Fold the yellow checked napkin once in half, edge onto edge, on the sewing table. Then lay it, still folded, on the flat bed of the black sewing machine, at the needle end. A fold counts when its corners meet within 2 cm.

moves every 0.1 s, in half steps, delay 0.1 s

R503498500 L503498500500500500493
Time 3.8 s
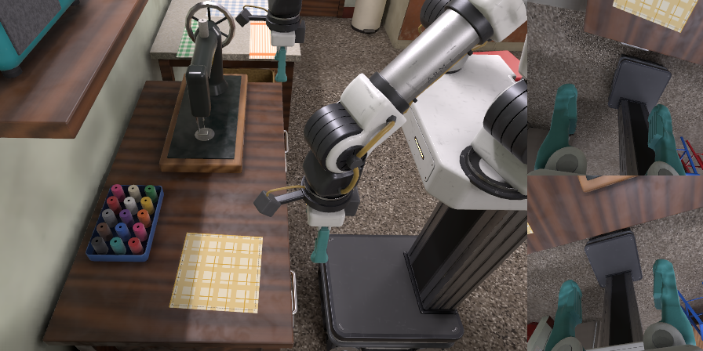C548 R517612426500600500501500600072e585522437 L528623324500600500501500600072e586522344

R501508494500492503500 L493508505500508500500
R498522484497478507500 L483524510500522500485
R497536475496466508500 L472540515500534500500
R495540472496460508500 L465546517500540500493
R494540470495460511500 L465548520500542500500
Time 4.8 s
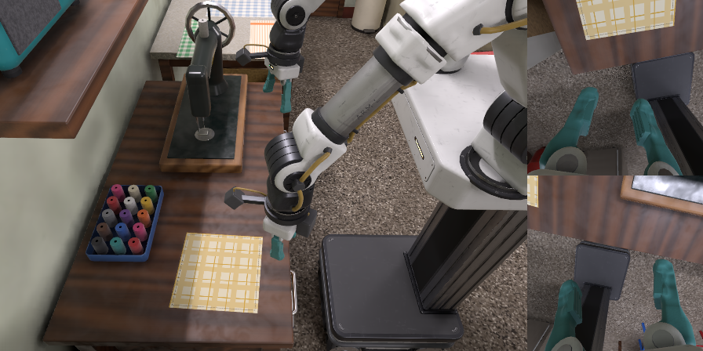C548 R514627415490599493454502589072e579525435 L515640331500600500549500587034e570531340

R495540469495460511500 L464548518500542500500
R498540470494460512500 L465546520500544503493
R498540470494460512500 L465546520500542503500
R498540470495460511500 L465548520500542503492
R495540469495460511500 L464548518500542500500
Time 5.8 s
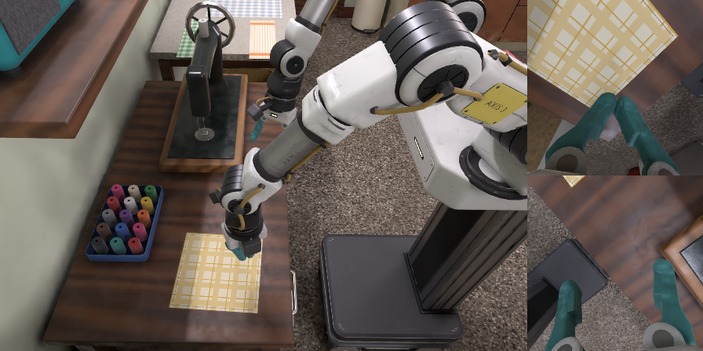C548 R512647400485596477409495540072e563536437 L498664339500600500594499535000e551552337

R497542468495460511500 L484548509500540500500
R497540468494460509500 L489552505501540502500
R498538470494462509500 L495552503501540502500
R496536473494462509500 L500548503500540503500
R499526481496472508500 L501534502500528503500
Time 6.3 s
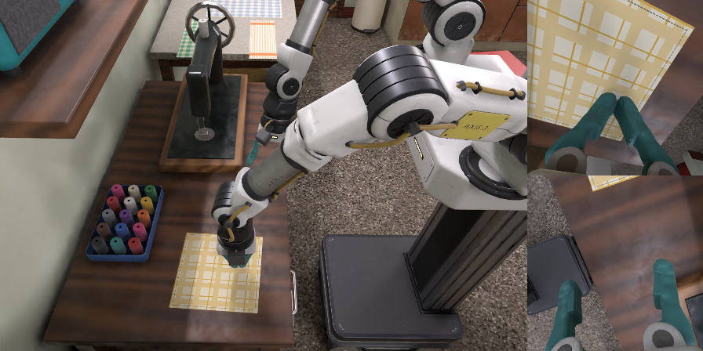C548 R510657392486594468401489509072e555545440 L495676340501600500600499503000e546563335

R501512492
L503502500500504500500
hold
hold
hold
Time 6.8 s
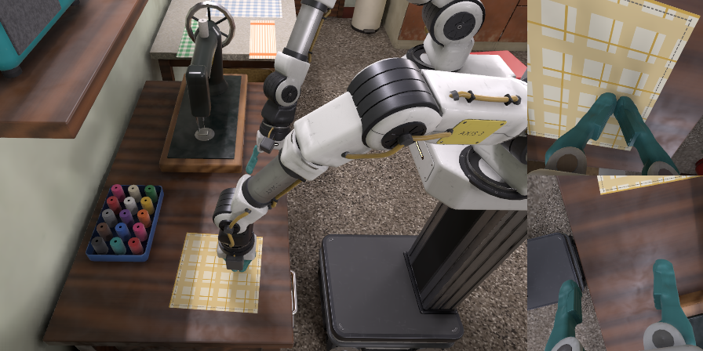C548 R510660390487593466401486500072e552549441 L495679340500600500600500493000e545567335

hold
hold
R504496502 L504496502
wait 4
L501504502
L501508502
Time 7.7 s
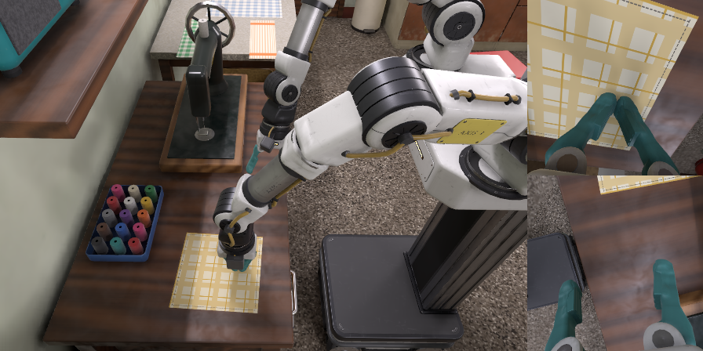C548 R510659391487593466401486501072e552549441 L495679340500600500600500493000e545567335

L503512500
L502510499
L502510499
L501510502
L501512502
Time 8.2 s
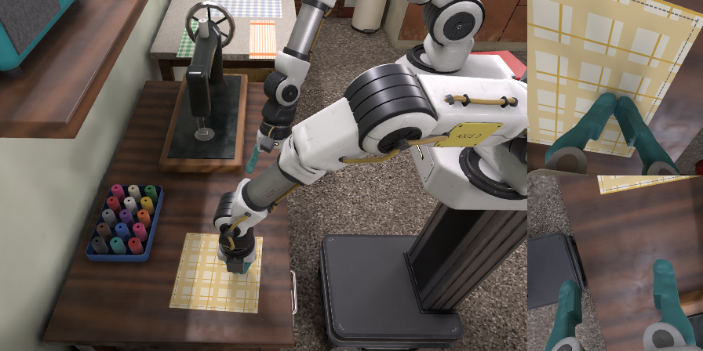C548 R510659390487593466401486501072e552549441 L495682340500600500600500493000e544569335

L501512502
L503498500
hold
hold
hold
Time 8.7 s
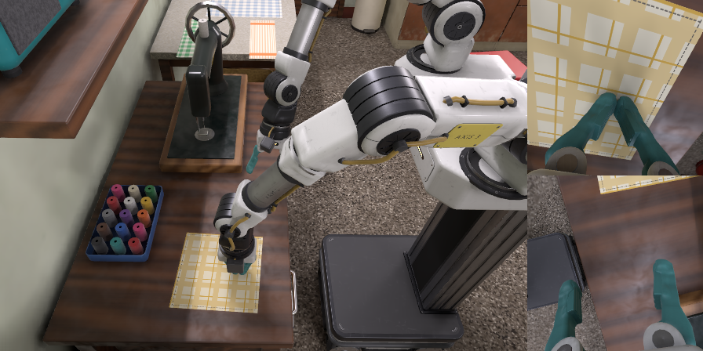C548 R510660391487593466401486501072e552549441 L495683340500600500600500493000e544570335

hold
hold
L514498502
L527500503500498500500
L536500502
L537500501500496500500
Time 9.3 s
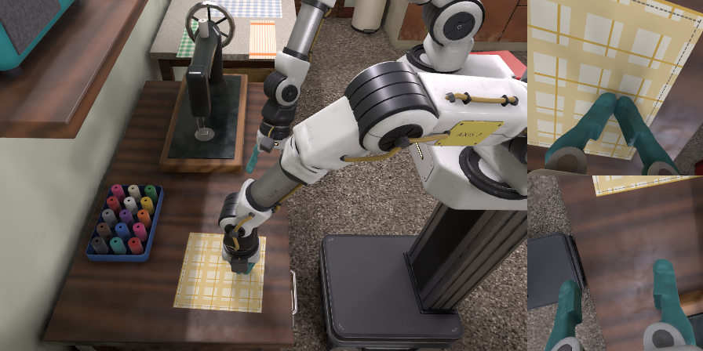C548 R510659391487593466401486501072e552549441 L497683341500600500600500494000e544568335

L537500501
L537500503500496500500
L537500503
L537500503500498500500
L536500502500498500500
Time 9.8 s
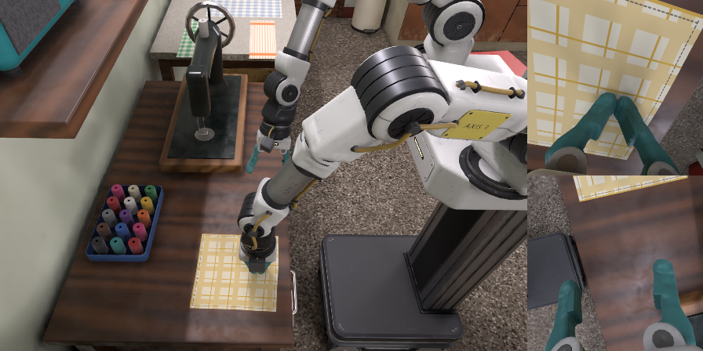C548 R510659391487593466401486501072e552549441 L506683341500600500600500496000e546564335

L537500503500498500500
L537500503
L537500503499496498500
L536500502
L533496501500496500500
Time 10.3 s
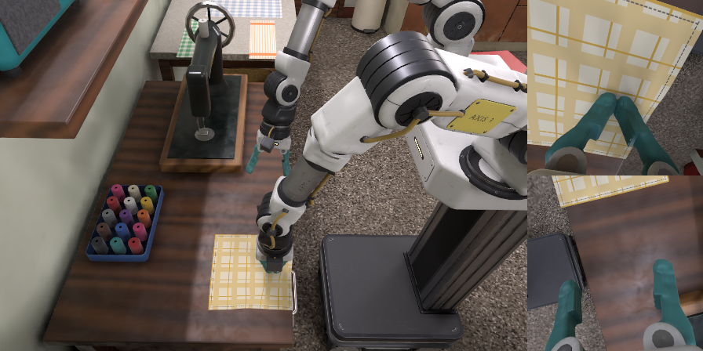C548 R510659391487593466401486501072e552549441 L514683341500600500600500498000e547560336

L527484500501498509500
L520472501500500517510
L516474501498500528508
L514484502500500534511
L514494502500500539500
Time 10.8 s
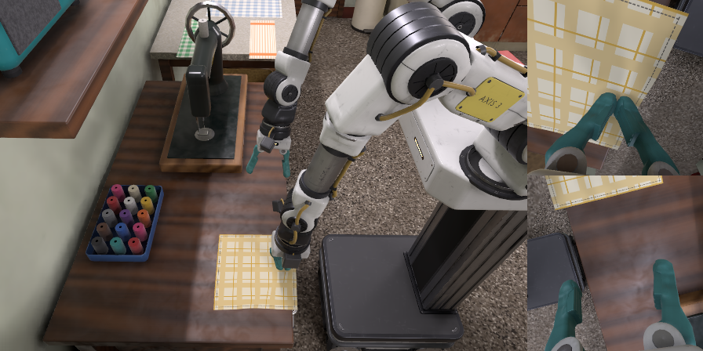C548 R510659390487593466401486501072e552549441 L519679341487599500599513499000e549553340

L516496501500500539514
L517496500499500540500
L519496499499500540515
L519498499499500540500
L519498499500500539505
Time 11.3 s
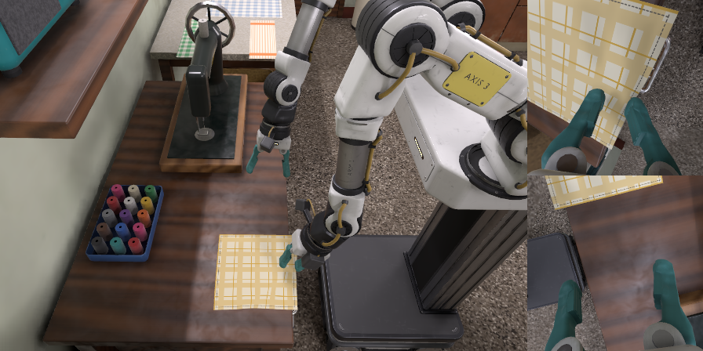C548 R510659391487593466401486501072e552549441 L523678341457590501590543500021e548553353

L519498499500500539500
L520496498499500540505
L520496501499500540500
L520496501499500540505
L520498501500500539500
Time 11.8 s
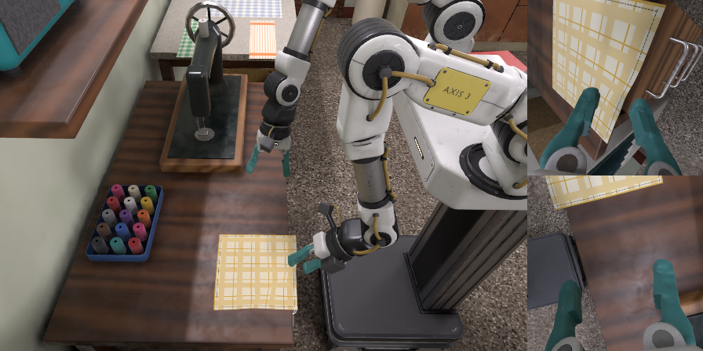C548 R510659391487593466401486501072e552549441 L527678341431572500572569499035e544564356

L520498501501500536500
L513498501500500524500
hold
L501500502501500504500
hold
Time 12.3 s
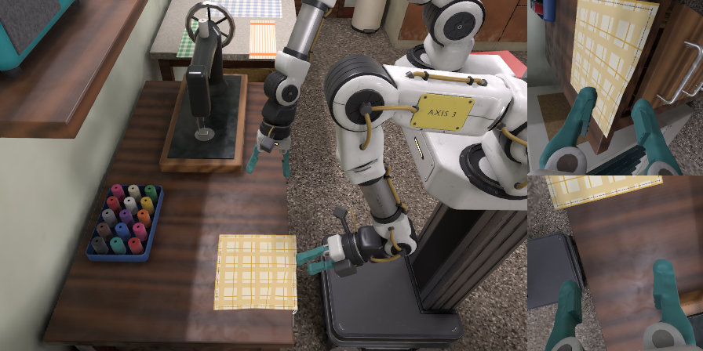C548 R510659391487593466401486501072e552549441 L529677341418557500557582499036e541576354

hold
hold
L493516505
L481532508
L473536510
L470522506
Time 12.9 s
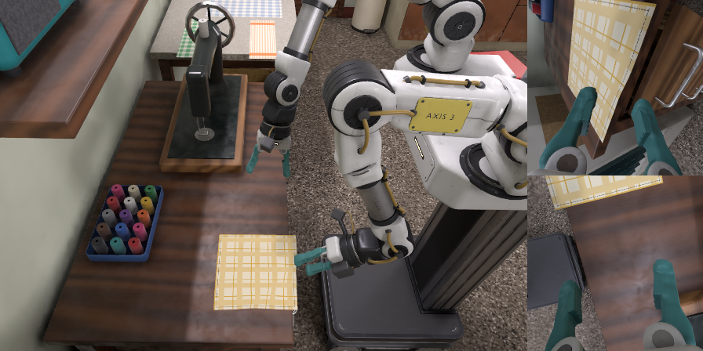C548 R510659391487593466401486501072e552549441 L528680341418557501557582500036e540579354

L473506504
L477492502e501480494
L486478500
L493472500
L500478500
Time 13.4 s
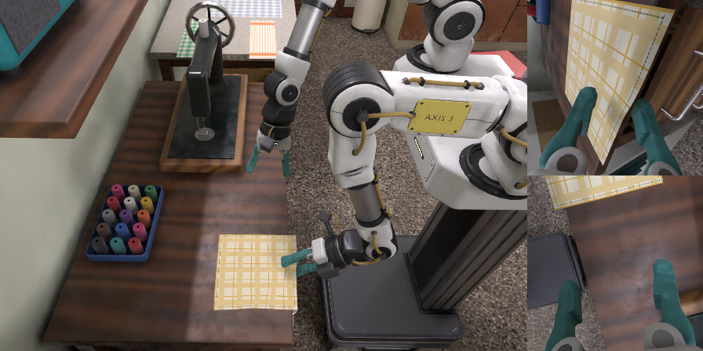C548 R510659391487593466401486501072e552549441 L522682342418557501557582500036e540578354

hold
hold
L500498500500500500470
hold
hold
